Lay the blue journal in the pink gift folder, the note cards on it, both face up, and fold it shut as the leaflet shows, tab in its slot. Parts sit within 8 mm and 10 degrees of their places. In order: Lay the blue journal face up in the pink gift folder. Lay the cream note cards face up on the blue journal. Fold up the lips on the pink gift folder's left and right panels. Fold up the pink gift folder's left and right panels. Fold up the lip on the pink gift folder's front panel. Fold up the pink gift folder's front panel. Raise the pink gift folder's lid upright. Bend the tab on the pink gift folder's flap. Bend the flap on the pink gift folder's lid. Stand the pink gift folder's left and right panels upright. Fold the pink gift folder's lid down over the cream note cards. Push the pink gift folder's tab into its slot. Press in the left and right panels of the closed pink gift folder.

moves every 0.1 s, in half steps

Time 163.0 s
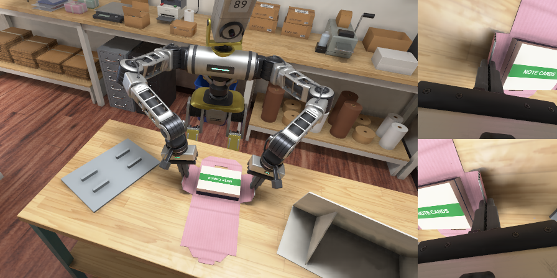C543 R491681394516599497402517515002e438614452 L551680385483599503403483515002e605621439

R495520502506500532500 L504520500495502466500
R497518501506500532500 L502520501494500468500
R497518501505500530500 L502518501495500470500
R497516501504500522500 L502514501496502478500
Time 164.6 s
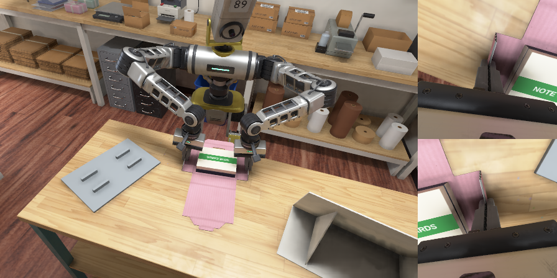C543 R488685420487599501401487510002e438604454 L550685412513599498401513511002e607615441

R496504529501492503500 L501502546501490498500
L504502536
R499504506 L503498524502496501500
L497482514502498510500
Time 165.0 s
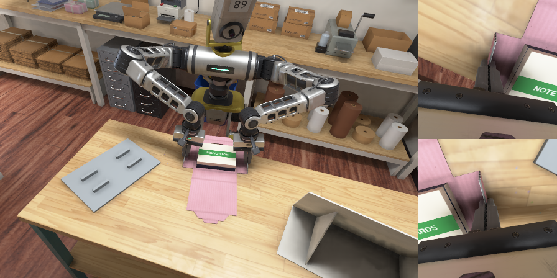C543 R488685424486599500401486506002e436603455 L550685419513599499401513507002e609613443

L490466506502500517500
L487466504501500519500
L487474502502500514500
L492486503
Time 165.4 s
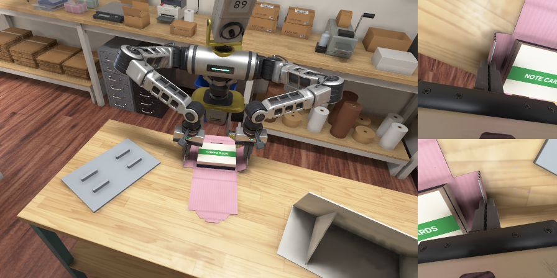C543 R488685424486599500401486506002e436603455 L548679421501600500400501506002e614612445

L495494502501502503500
hold
hold
L500500500500500500514
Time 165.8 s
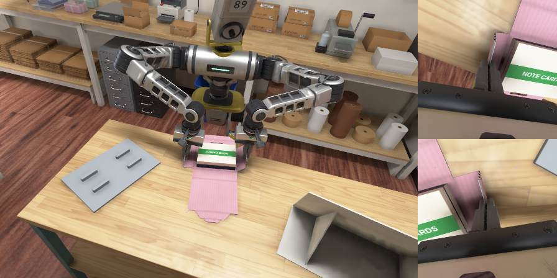C543 R488685424486599500401486506002e436603455 L548678421500600500400500506002e614612445

hold
hold
hold
L500500500501500503510
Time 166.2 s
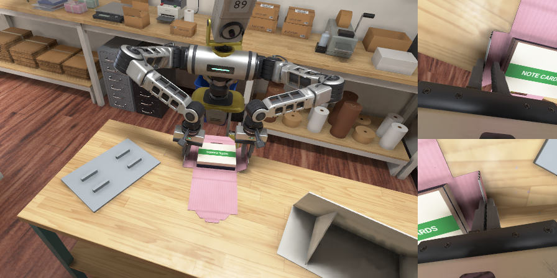C543 R488685424486599500401486506002e436603455 L548678421500600500400500506016e614612445

L498504499502500514500
L498506499500500525512
L500506500501500532500
L499506502502500535509
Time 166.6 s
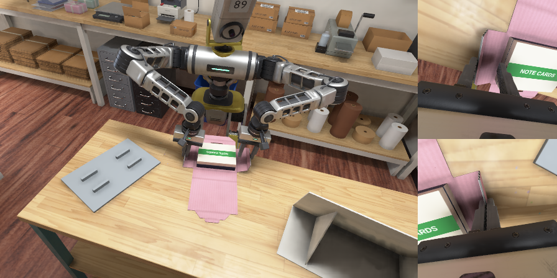C543 R488685424486599500401486506002e436603455 L547679421485599501401485506038e621616449

L497510501504502536500
L496512498504502536508
L496512498504500536500
L494508499502498535505
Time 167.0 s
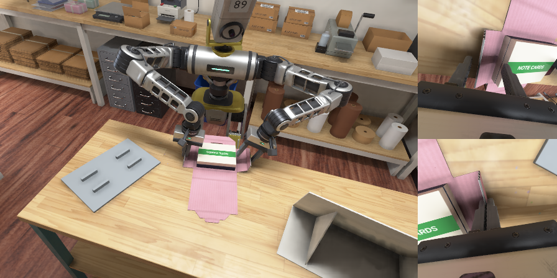C543 R488685424486599500401486506002e436603455 L547681421459591503409459506055e630623456

L490506502502498530500
L484502501502500526496
L482496500501500516500
L479490501500500504491e494492495
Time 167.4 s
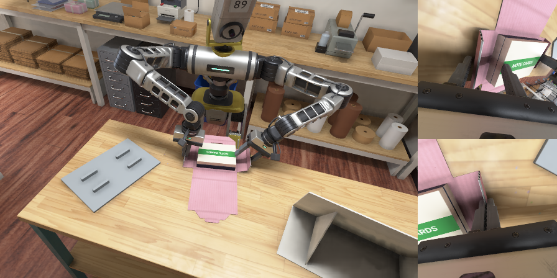C543 R488685424486599500401486506002e436603455 L544681421443582503418443505056e634628460

L478484502
L477480501500500496496
L475482500499500488500
L472488501499500481500
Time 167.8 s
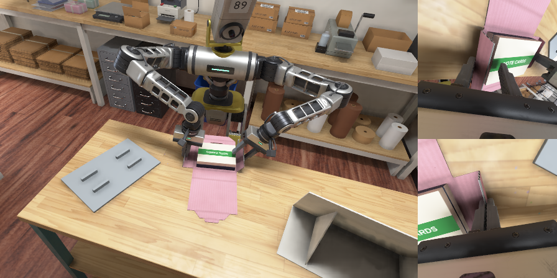C543 R488685424486599500401486506002e436604455 L540678421446584503416446505044e630624456

L472492501499500481500
L474496502498500486500
L478500502498500490500
L481500501499500493500
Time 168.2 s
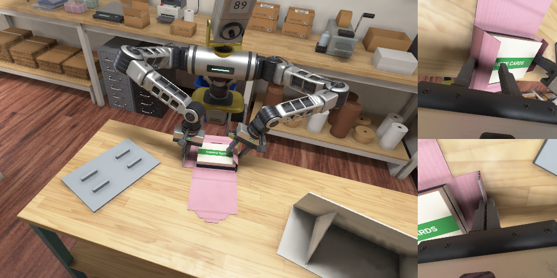C543 R488685424486599500401486506002e436604455 L534677421456590502410456506044e624621450

hold
hold
hold
R507482499501500489500 L505502498499500488506
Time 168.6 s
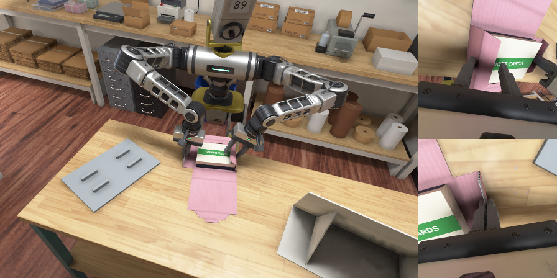C543 R488685424486599500401486506002e436604455 L533677421458591502409458506043e622620449

R513464500499500479500 L512504499500500475510
R518462500499500479500 L512510499497500467500
R518472500501500485515 L511516501497500467500
R512484499500500491514 L509516500498500474500
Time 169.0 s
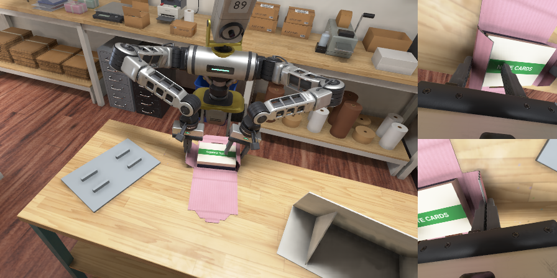C543 R491679424498600500400498506014e431603458 L536679421478597501403478506054e615616445

R503494499501500494514 L504512502500500482500
R501502498498500486500e477504510 L502508501500500491500
R501506498499500472515 L502510501500500496500
R501508498498500465500
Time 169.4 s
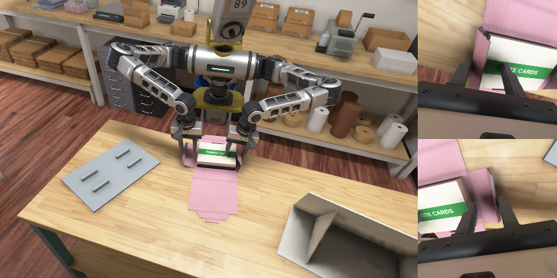C543 R491678424510599499401510506040e426604460 L536679421485599500401485506054e612614444

R500510500497500462510
R503512499498500461500
R504512500498500461510
R505512498498500461500
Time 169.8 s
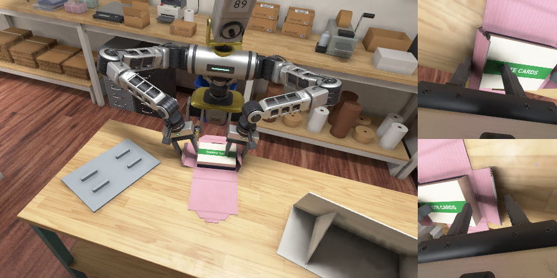C543 R492681424538593498407538505060e415614467 L536679421485599500401485506054e612614444

R510508498497500462500
R515504497499500472500
R522498498499500481490
R522490498
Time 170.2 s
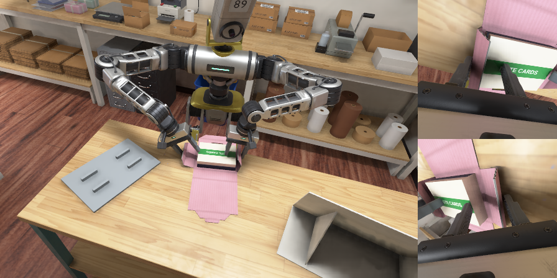C543 R495681424556583497418557505058e410621471 L536679421485599500401485506054e612614444

R521482499500500500485
R525478500501500507500
R528482499502500514500
R529488497501500519500
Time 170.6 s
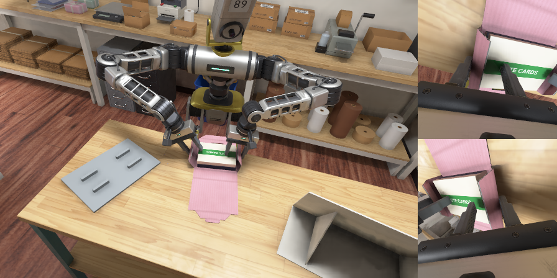C543 R499678424553585497415553505043e413617467 L536679421485599500401485506054e612614444

R529492497501500519500
R526496498502500514500
R522498498502500510500e533476479
R514498498e519484490
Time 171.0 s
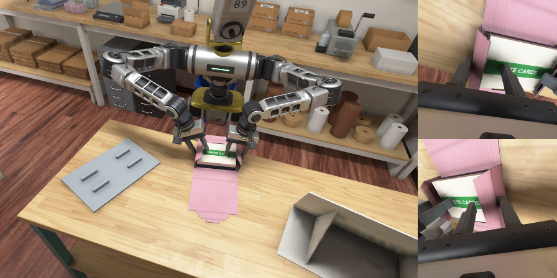C543 R504677423543590498410543505043e421612462 L536679421485599500401485506054e612614444

R507498499499500502500
hold
hold
R479500501
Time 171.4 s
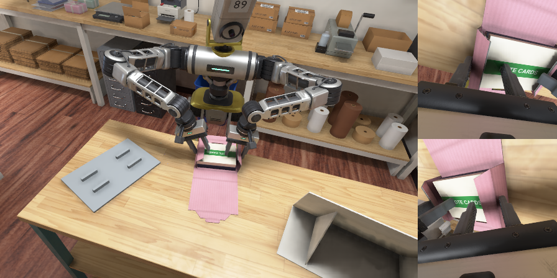C543 R505677423542591497409542505043e422611461 L536679421485599500401485506054e612614444

R459494501 L502508501501500498511
R449480503501500503500 L512498499502500505500
R455464499501500507489 L525484500502500514500
R479454484501500516500 L535460498501500519491
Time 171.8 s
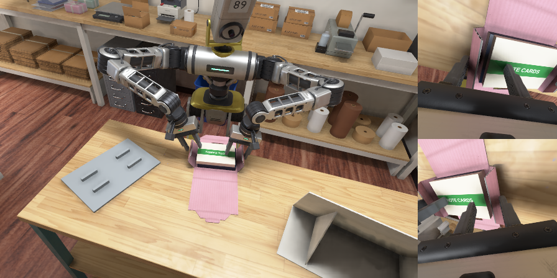C543 R496672423540592497409540505033e416610467 L538678421480598501402480506065e617615446

R501454464502500526478 L534446500501500519485
R527466440503500533500 L524448506502494513500e537484533
R544484424503500538489 L512458515502486505496e522480523
R553508433502500535500 L497474528503476499500
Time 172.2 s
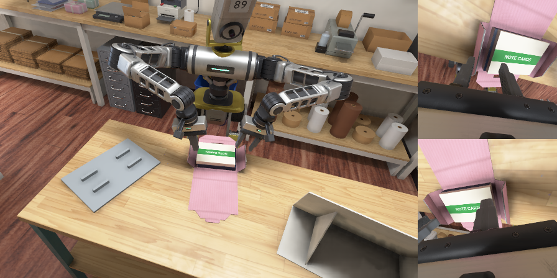C543 R500665412519598499402519506000e434602457 L544667423471596501404471501046e625613453

R555530450502500530500 L485486537505468494500
R550556470501500523500 L477492544505464491500
R541574485501500516500 L476494546505462491500
R522576496498500508500 L477496544505462494500
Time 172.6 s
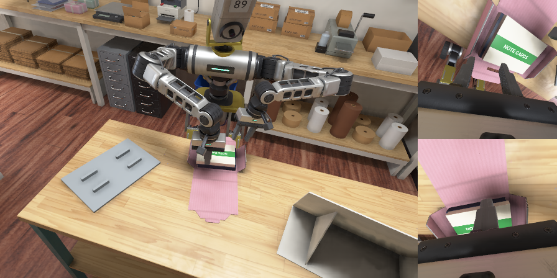C543 R511675405501600501400501506000e455606449 L540665432476597497406476476046e622608452

R507566499 L478496543505462494500
R501550503 L478496543505462491500e467464490
R501538503 L480494543505462491500
R501528503500500500500 L481496542504462493500
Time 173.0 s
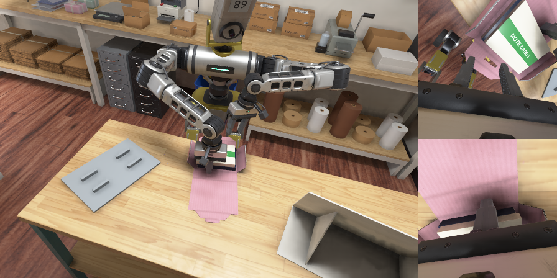C543 R512687405500600500400500506000e456612447 L535664441483598494415482450046e616602450

R502522501 L480500539503462495500
R502520501 L476508533502462496500
L475512527498462499500
L473518522497462501500
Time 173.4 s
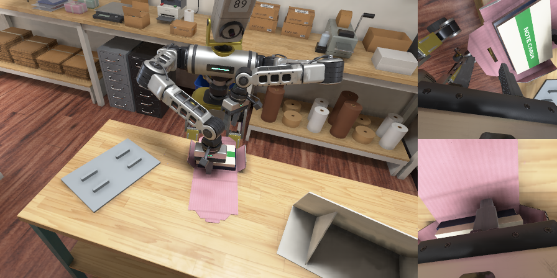C543 R512687405500600499400500506000e457612447 L530665448488599490432485428046e607596447

L471522521497462501500
L471524517496462500500
L470524514495462502500e437478492
L471526512495462502500
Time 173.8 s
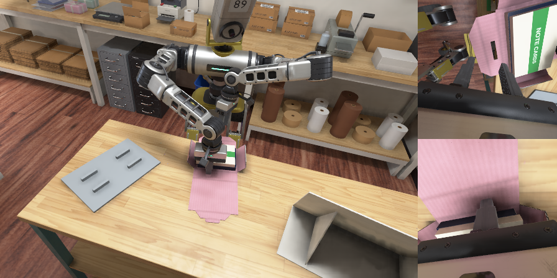C543 R512687405500600499400500506000e457612447 L524670453491598484455482413046e595592445

L473526513495460502500
L473526513495460502500
L473526513495462502500
L477530510492468503500
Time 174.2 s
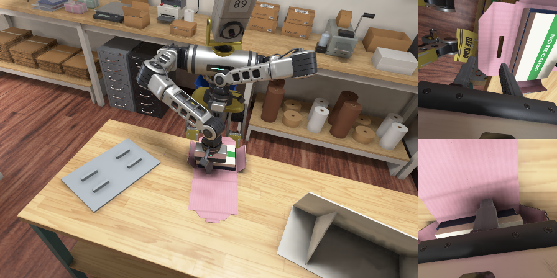C543 R512687405500600499400500506000e457612447 L518675456496597478481477404046e580590443

L481536506489474503500
L490546497485484503500
L496550491480494503500
L500542491483500502500e453508505
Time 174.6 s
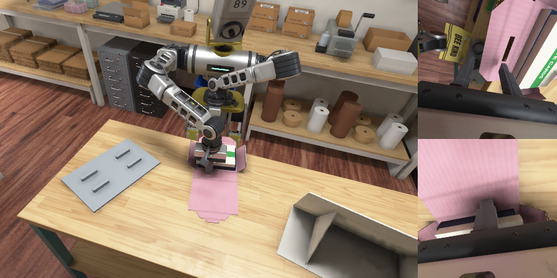C543 R512687405500600499400500506000e457612447 L515685456498594466494466406046e567593442

L499528493488500501500
L498510486490500502500
L498494478491500500493
L499476479
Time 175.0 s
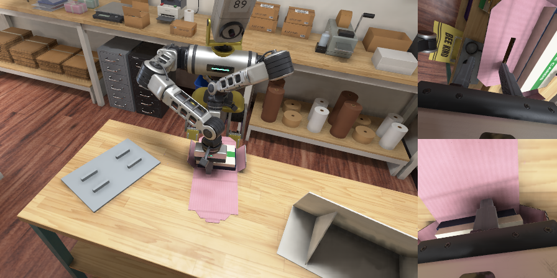C543 R512687405500600499400500506000e457612447 L515687453497591458494458409041e563593443

L499464484497500501489
L500458482
L500460475497500501493
L499472472493500501500
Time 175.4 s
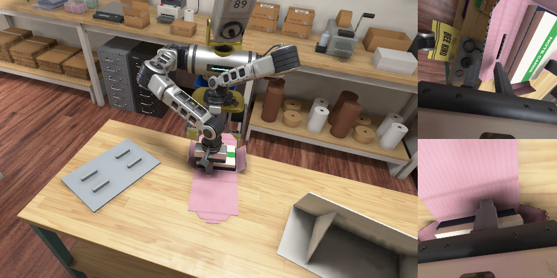C543 R512687405500600499400500506000e457612447 L515679452497591458494458409025e568588445

L500486475488500501475
hold
L500502491496500500500
hold
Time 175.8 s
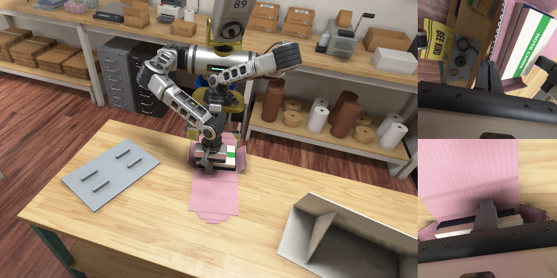C543 R512687405500600499400500506000e457612447 L515677449497588453494453412002e568587446

hold
hold
L501508498512500499500
L501512503524500497500
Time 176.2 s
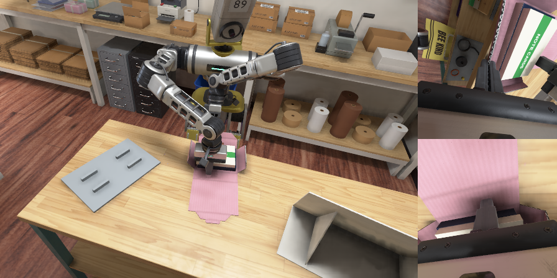C543 R512687405500600499400500506000e457612447 L515677449497590457494457410002e569587446

L502516505533500497500
L503518508535500498500
L503520508536500496500
L503520508536500496500e527532483
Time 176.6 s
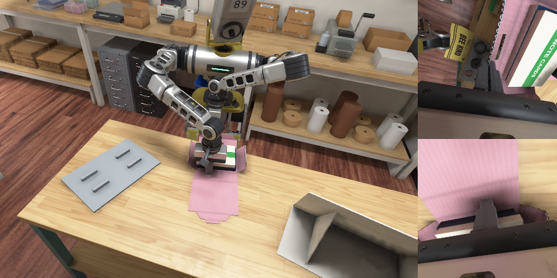C543 R512687405500600499400500506000e457612447 L515680451498598479494479402002e576592442

L503520506536500496500e523534482
L503520508536500496500
L501520507536500496500
L501520507533500497500
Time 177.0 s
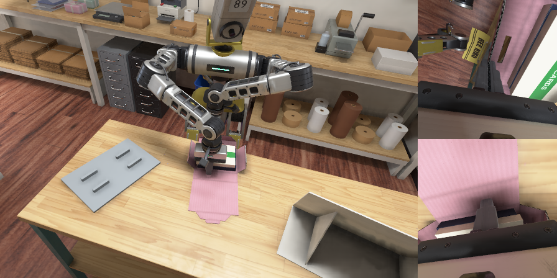C543 R512687405500600499400500506000e457612447 L515683451500600502494502400002e580600439

L500518509527500496500
L500512509519500499500
R500520504 L502490505503502499500
L503470499491502500500
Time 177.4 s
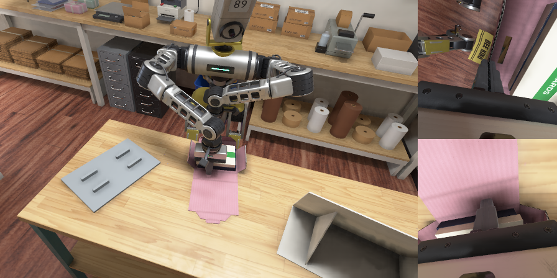C543 R512687405500600499400500506000e457612447 L515682451500600507494507400002e582603437

L501468494487500500500
L500476491488500501514
hold
L500496496
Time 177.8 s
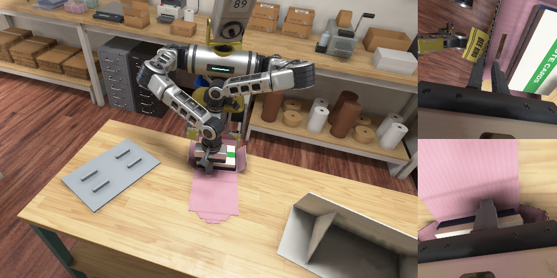C543 R512687405500600499400500506000e457612447 L515678450499600500494500400016e582598439

hold
L502500496498500499510
L502502496487500500500
L502506496475500500512
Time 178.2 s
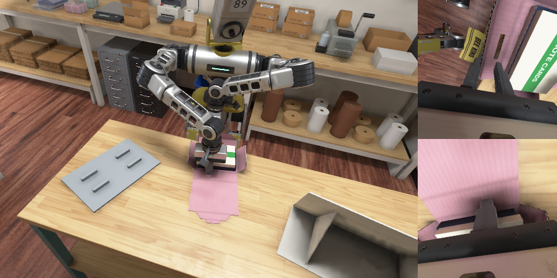C543 R512687405500600499400500506000e457612447 L515678449500600493494493400038e581597440

L499508497468500501500
L499508497467500503509e462464521
L498510495464500504500
L500512496464500504508
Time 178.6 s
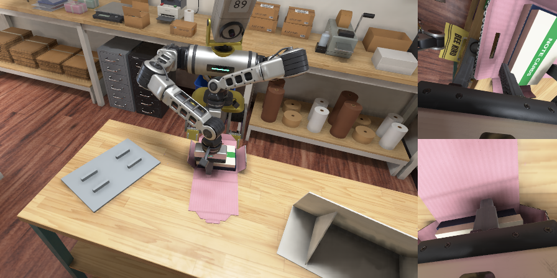C543 R512687405500600499400500506000e457612447 L515680449498595468494468405055e574590443

L500512496465500502500
L499510493465500502505
L498506487470500502500
L499502484474500502496
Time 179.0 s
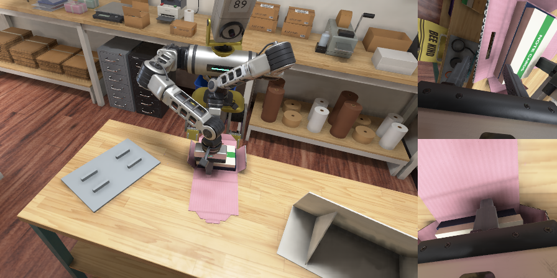C543 R512687405500600499400500506000e457612447 L515681447497584447495446416060e563587446

L499498479486500502500
L499492477496500500490
L499486477503500499500
L499480472504500500496
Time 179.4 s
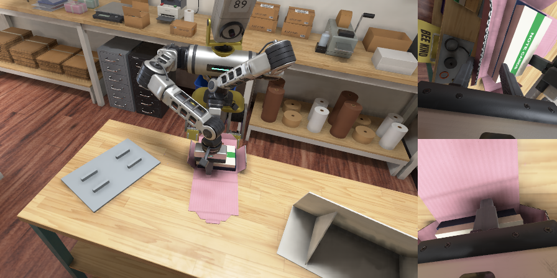C543 R512687404500600499400501506000e457612447 L514679444496583444495444417044e563586447

L498482470512500499500
L499486468516500499500
L499492468516500499500
L498498470512500499500e525502495
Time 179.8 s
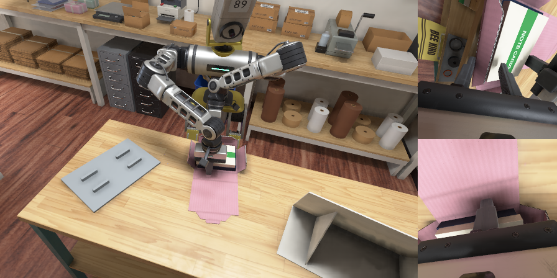C543 R512687404500600499400500506000e457612447 L514677439497589454494454411044e572586446

L498502470510500498500
L498502474507500499500
L499502481
hold
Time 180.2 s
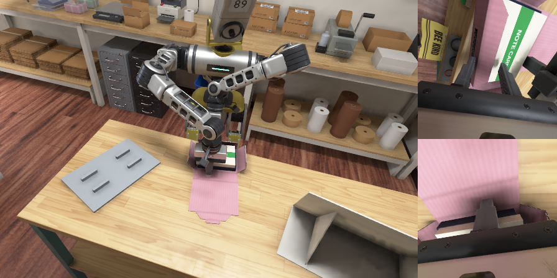C543 R512687404500600499400500506000e457612447 L514677435497591458494458409044e574587445

hold
hold
L502502514
L502498535
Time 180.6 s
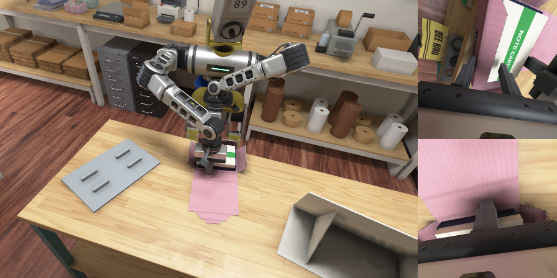C543 R512687404500600499400500506000e457612447 L514677438497591458494458409043e574587445

L504484545502500501500
L504468545504502500500
L508458531506506497500
R500516504 L510456514508510493507
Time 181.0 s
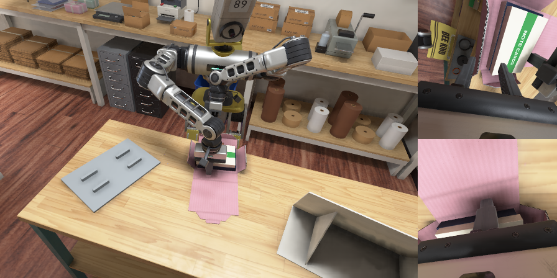C543 R512687404500600499400501506000e457612447 L515669445497592461491460409043e575583448

R500496504 L519462494507520490500
R500470504 L525470479504528488505
R499434502 L528476472502532488500e548498507
R496414503500502500500 L526478471500534487505
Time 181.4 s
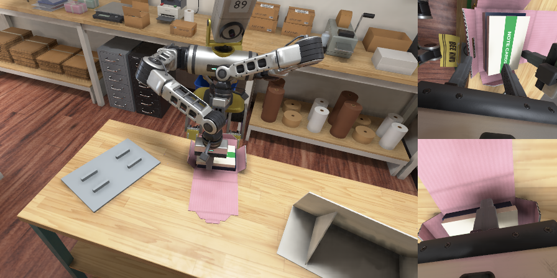C543 R512678405500600500400500506000e456609448 L521663441497593464470465411059e585582450

R491428504502508496500 L527480469500536487500
R486450509505514491500 L529480470500536487504
R480468512506522485500e459482515 L527480469500536487500
R475478514506530480500 L525480470500534487508
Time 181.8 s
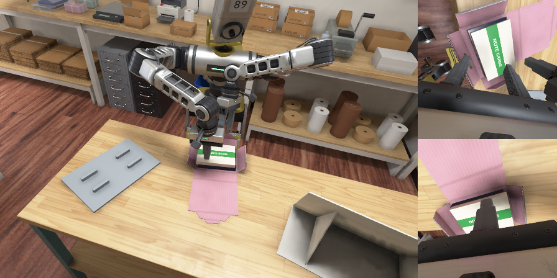C543 R508668407508600502402508519000e450603451 L527658435497594465444469423071e595583451

R472484515506532480500 L522484466500532487500
R471486517507532481500 L518490462500532487500
R469486516508532480500 L512494455498532486500
R468484513508532480500 L505498446498532487500
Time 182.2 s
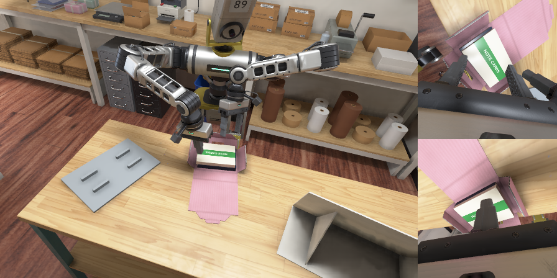C543 R502664410524597503412520542000e437602455 L530656426498594465425476439071e601586451

R468484513508532480500 L493508427496534487500e488516485
R470484514507532481500 L482520409495536484503e470522475
R472484515506532480500 L474526403495536484500e461526471
R475484514508532480500 L472526402494536486500
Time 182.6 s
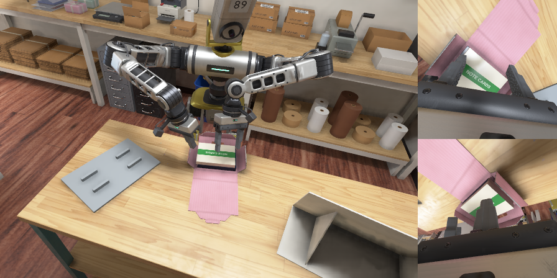C543 R496661413538592501428529563000e425603462 L526660407499593463409484461074e596591446

R483488516511530479500 L470522401493536487500
R491494518513528480500 L469522398494536486500
R499500520515528481500 L470522397494536486500
R506502519516528479500 L470524397493534487500
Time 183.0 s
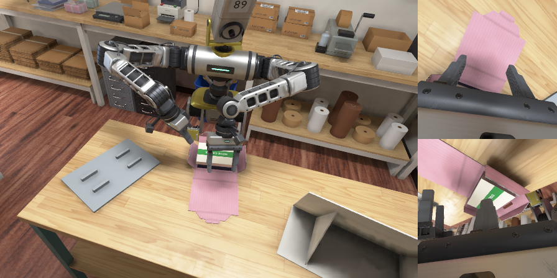C543 R494660417552586500448531579000e416606468 L521665385498592461401493486074e586599440

R514506521518526478500 L471526399493534487500
R520510522520524479500 L471530404495530488495
R522512523520524479500 L477538409495522493500
R524512524521524477500 L485546416497512496500
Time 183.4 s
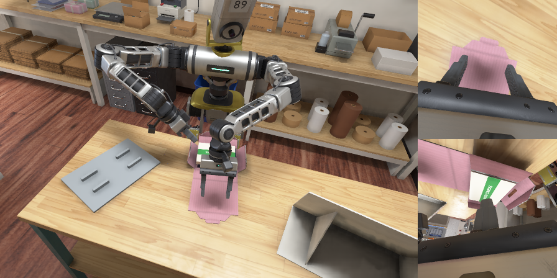C543 R498662422565576501469526591000e412610471 L516672365498591459400500505069e573610435

R524514524521524477500 L492546428
R523514521521522477500 L494538443
R523512521521522477500 L493526461497500501500
R526510520520524479500 L494518477
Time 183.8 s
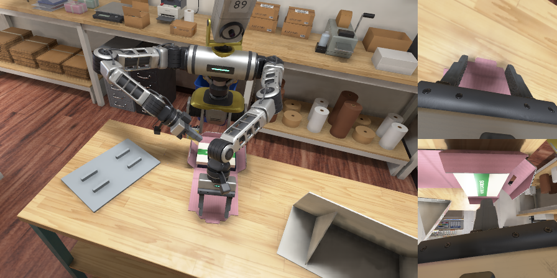C543 R503664426577564499489514598000e408615473 L515680355498591459400500506069e560622435

R526512520520524479500 L497508489
R524512519520522479500 L497502496
R518510514515516483500
R511506508510512489500
